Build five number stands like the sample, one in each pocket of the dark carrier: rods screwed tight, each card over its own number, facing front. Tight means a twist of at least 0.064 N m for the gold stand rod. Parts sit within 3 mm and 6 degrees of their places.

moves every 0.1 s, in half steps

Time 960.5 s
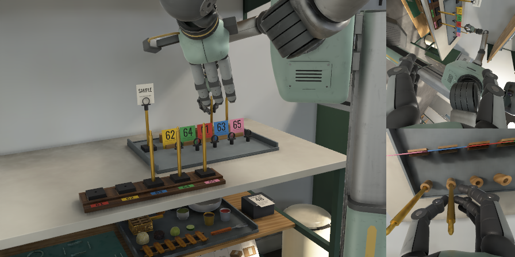C515 R517599691500600501409500458006t500488645i523523646m500512643r477522646e574504652 L509517433517547587492413549126t500576645i523426647m500426647r477426647e582463382

R501482497
R501478497
R502476499e500484500
R502478499
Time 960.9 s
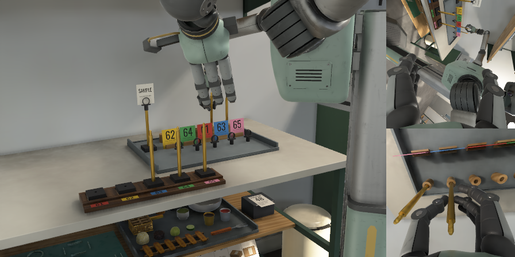C515 R517594691500600501409500458006t500488645i523523646m500512643r477522646e575502652 L509517433517547587492413549126t500576645i523426647m500426647r477426647e581463382

R501480497
R501472497
R500460496499498503500e505478498
R499456483500498509500
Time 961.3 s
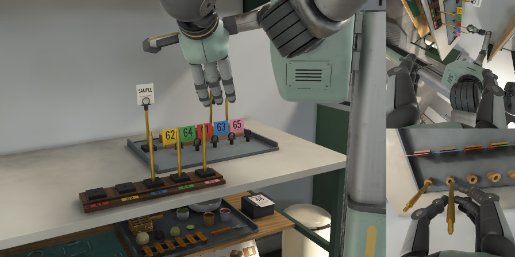C515 R516588690498600500409499458006t500488645i523523646m500512643r477522646e576499652 L508517433517547587492413549126t500576645i523426647m500426647r477426647e581463382

R497456469501500517500
R498456461501500522500
R498456461502500523500
R498462466501500522500
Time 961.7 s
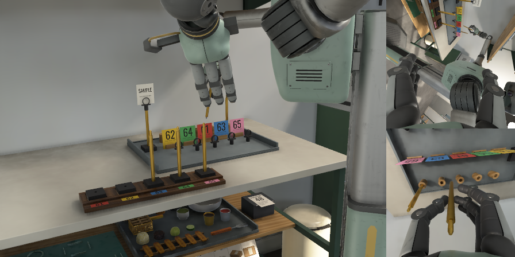C515 R515579683483598502411485458006t500488645i523523646m500512643r477522646e591499652 L509517433517547587492413549126t500576645i523426647m500426647r477426647e581463382

R496470471499500518500
R495476478499500513500
R497484488
R500492496499500503500
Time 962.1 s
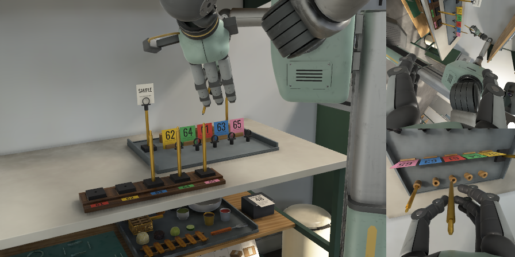C515 R514575679475597502412478458006t500488645i523523646m500512643r477522646e599500652 L509517433517547587492413549126t500576645i523426647m500426647r477426647e581463382

hold
hold
hold
B502506500
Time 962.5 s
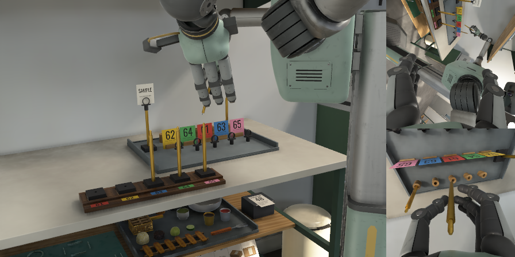C515 R514575679475597501412478458006t500488645i523523646m500512643r477522646e599500652 L509517433517547587492413549126t500576645i523426647m500426647r477426647e581463382

B505518500
B509531500
B513541500
R494492487503500501500 B516550500
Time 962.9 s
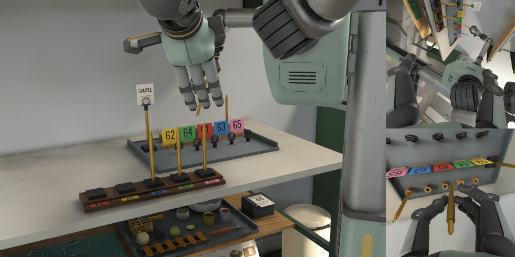C515 R506575667474597501412477458006t500488645i523523646m500512643r477522646e592500642 L500517421517547587492413549126t500576645i523426647m500426647r477426647e574462372

B518556500
B519560501
B518559501
B518557500
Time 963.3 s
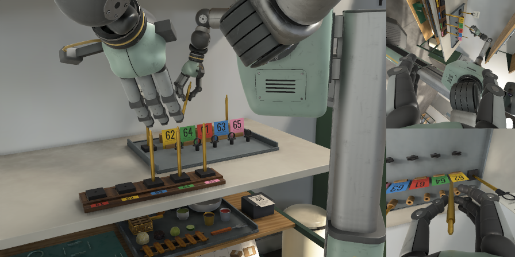C515 R489575645474597502412477458006t500488645i523523646m500512643r477522646e577500620 L484517398517547587491413549126t500576645i523426647m500426647r477426647e559463350

R504498500500500500500 B516552500
B514543500
B510533500
B507522500
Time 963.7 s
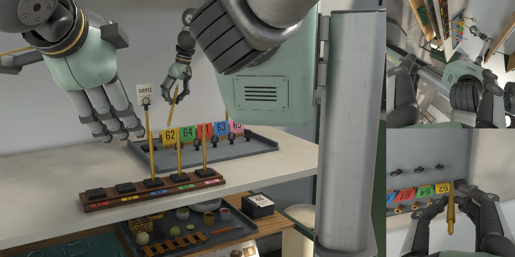C515 R478574629475597502412478457006t500488645i523523646m500512643r477522646e566500604 L473518382517547587491413548126t500576645i523426647m500426647r477426647e547463334

B503510500
hold
hold
hold
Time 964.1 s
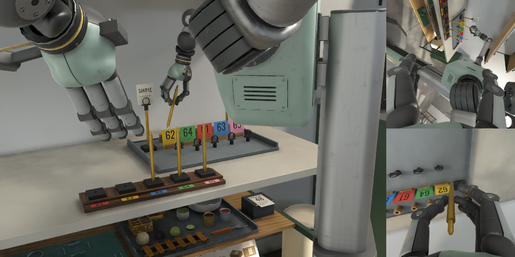C515 R479575629474597502412477458006t500488645i523523646m500512643r477522646e564500601 L474517383517547587492413549126t500576645i523426647m500426647r477426647e546463332

hold
hold
hold
hold
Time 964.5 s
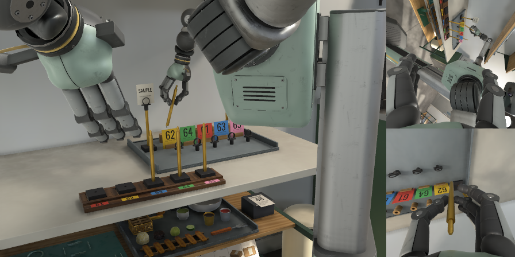C515 R478575629474597502412478458006t500488645i523523646m500512643r477522646e564500602 L473517382517547587491413549126t500576645i523426647m500426647r477426647e546463332

hold
hold
R500500496502492499500
R494500487504484498500
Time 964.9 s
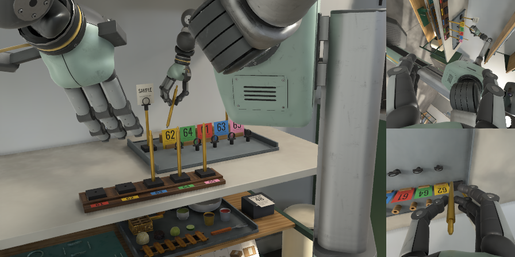C515 R478575628475597502414478454006t500488645i523523646m500512643r477522646e564500601 L473517383517547587492413549126t500576645i523426647m500426647r477426647e546463332

R488500477508470499500
R479502468512454497500
R474504457515436495500
R468504448517422495500
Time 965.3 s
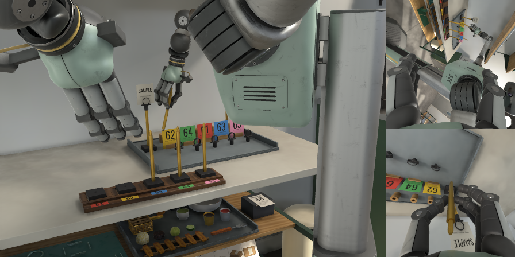C515 R473576621477597501438486423006t500488645i523523646m500512643r477522646e560499602 L473517383517547587492413549126t500576645i523426647m500426647r477426647e546463332

R463506442519414494500
R461506441519412494500
R460506439519408494500e452484499
R463506440517408495500
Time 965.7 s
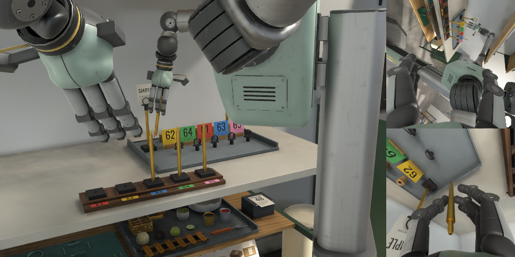C515 R464578608481598501500501400006t500488645i523523646m500512643r477522646e550497602 L473517383517547587492413549126t500576645i523426647m500426647r477426647e546463332

R460506439515406495500
R460508439515406494500
R458508440515406494500e434482490
R459510442513406494500
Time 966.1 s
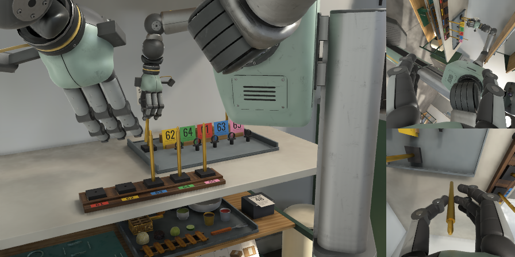C515 R455580596486599500565509425006t500488645i523523646m500512643r477522646e538494601 L473517383517547587492413549126t500576645i523426647m500426647r477426647e546462332

R459508442511406495500
R459508442511408495500
R459506442511408495500e433482477
R463506440509406496500
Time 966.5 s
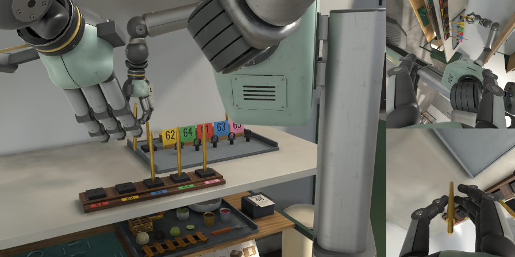C515 R445582583490600499599510486006t500488645i523523646m500512643r477522646e523491597 L473517383517547587491413549126t500576645i523426647m500426647r477426647e546462332

R469506439507406497500
R474506437507406497500
R490506432507406495500e453482473
R504504430505406496500
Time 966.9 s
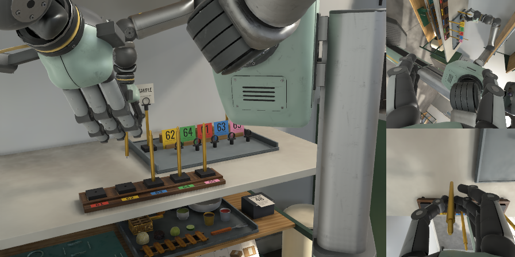C515 R441584569495600499584505553006t500488645i523523646m500512643r477522646e512488591 L473517382517547587492413549126t500576645i523426647m500426647r477426647e546463332

R510504428505402498500
R510502428504400498500
R510504428503402497500e465482474
R508506429503402497500
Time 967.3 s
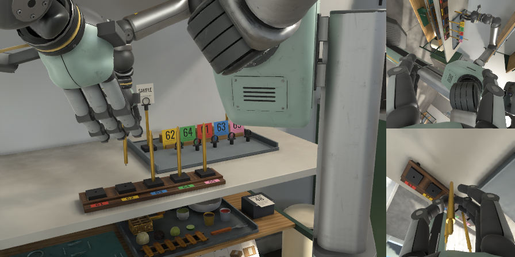C515 R442585553497600499527502596006t500489645i523523647m500512643r477522646e505485587 L473517382517547587492413549126t500576645i523426647m500426647r477426647e546463332

R508504429501402497500
R511504430501402497500
R510502434499406498500
R508504440499416498500e465484465
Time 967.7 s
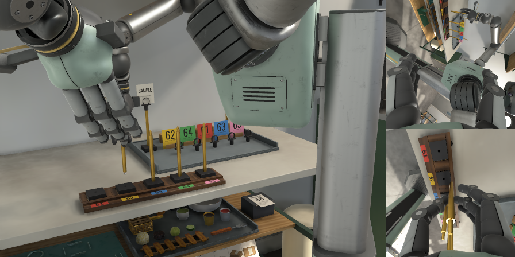C515 R444586538500600499457501590006t500489645i523523647m500512643r477522646e498482580 L473517382517547587492413549126t500576645i523426647m500426647r477426647e546463332

R507512457499440498500
R505520476499464498500
R505518491497486499500
R502510499
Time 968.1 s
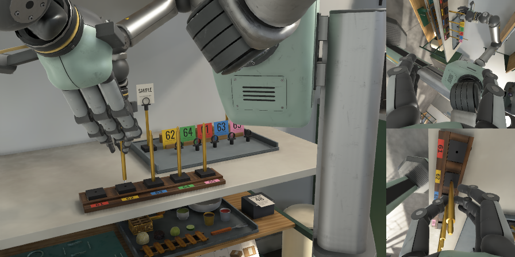C515 R444590533502600498437502578006t500489645i523523647m500512643r477522646e493482576 L473517382517547587491413549126t500576645i523426647m500426647r477426647e546462332

R503504503
R503502501
hold
R504500500
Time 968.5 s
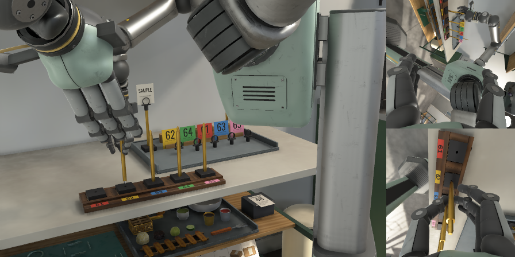C515 R444591533502600498438502578006t500489645i523523647m500512643r477522646e493482576 L473517382517547587492413549126t500576645i523426647m500426647r477426647e546462332

hold
hold
hold
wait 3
R502498504
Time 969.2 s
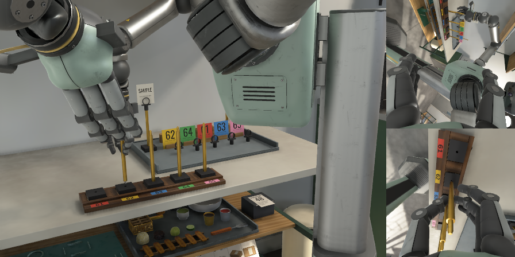C515 R445591533502600498438502578006t500489645i523523647m500512643r477522646e493482577 L473517382517547587491413549126t500576645i523426647m500426647r477426647e546462332

hold
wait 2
R503500501
R502500499
R502502499
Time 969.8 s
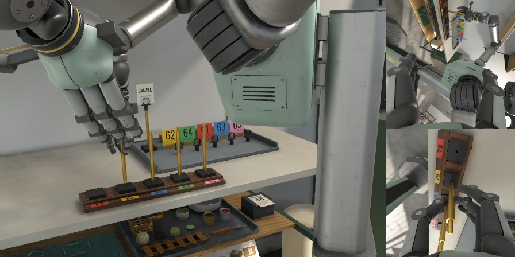C515 R444591533502600498438502578006t500489645i523523647m500512643r477522646e493482577 L473517382517547587492413549126t500576645i523426647m500426647r477426647e546462332

R502504499
R503506501
R503506501
hold
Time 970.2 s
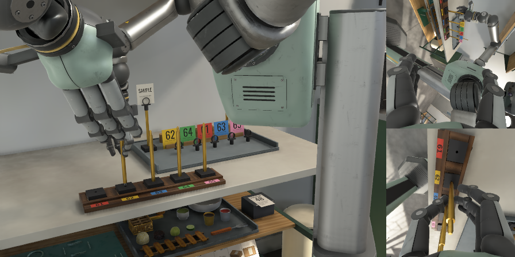C515 R444593533502600498438502578006t500489645i523523647m500512643r477522646e493483576 L473517382517547587491413549126t500576645i523426647m500426647r477426647e546462332

R502500499
R502500499
R502502499
R503504501
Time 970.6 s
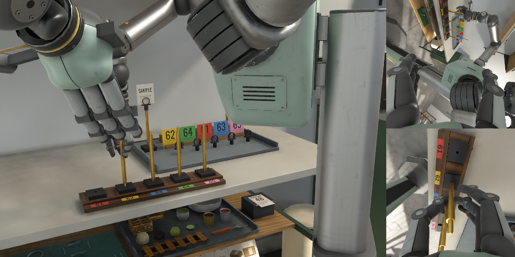C515 R444593533502600498438502578006t500489645i523523647m500512643r477522646e492484576 L473517382517547587492413549126t500576645i523426647m500426647r477426647e546462332

hold
R503502501
R503504501
R503504501
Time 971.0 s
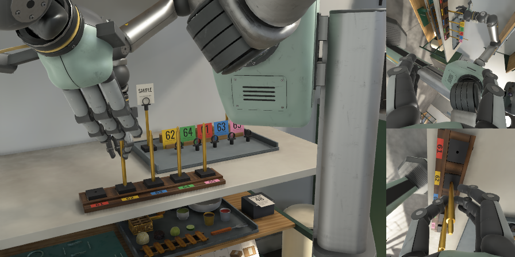C515 R444594533502600498438503578006t500488645i523523647m500512643r477522646e492484576 L473517382517547587491413549126t500576645i523426647m500426647r477426647e546462332

R503502501
hold
R503502503
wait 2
R501502502502514499500
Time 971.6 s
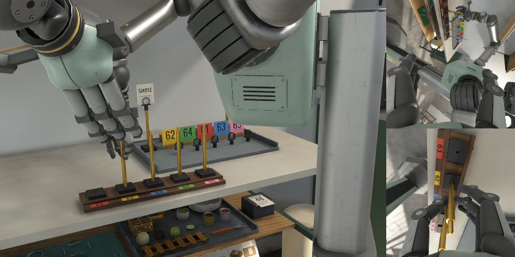C515 R444594533502600498439502579006t500489645i523523647m500512643r477522646e492484576 L473517382517547587491413549126t500576645i523426647m500426647r477426647e546462332

R501502502502536499500
R503500501501568502500
R503500501501594502500t500497500
R501500502500606500500t500496500e504518509
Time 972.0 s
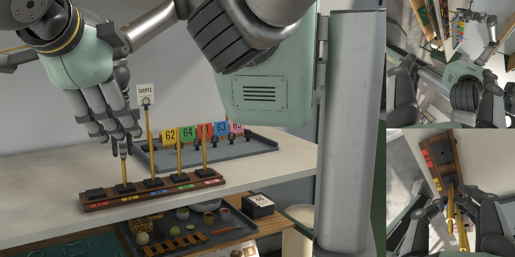C515 R444594533500600499489501599007t500486645i523523647m500511643r477522646e493487577 L473517382517547587492413549126t500576645i523426647m500426647r477426647e546462332

R503500501500612500500t500496500
R501500497499610503500t500499498
R502500499500610500500t500504498
R500500500500610500500t500509497e498516501
